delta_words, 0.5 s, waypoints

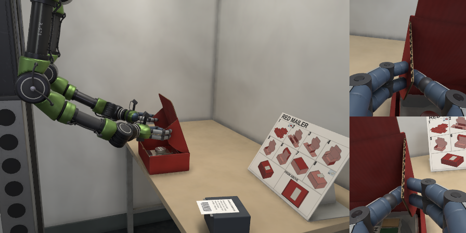R -22 372 1227, 91 17 38, 37 8 -93, 0, tips 0 -9 145, 12 6 145, -12 7 145. L -92 372 1453, 96 18 21, 23 -6 -97, 0, tips 0 8 145, 12 -7 145, -12 -7 145. Base. Camera 553, 0 24 97, 100 -2 0

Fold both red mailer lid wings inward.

R left 9 down 13 near 2 tipaway 1 tipright 4t500511495i500492497m500492497 L left 8 down 11 near 2 tipaway 1 tipright 4t500488494i500509496m500510496 B500500500
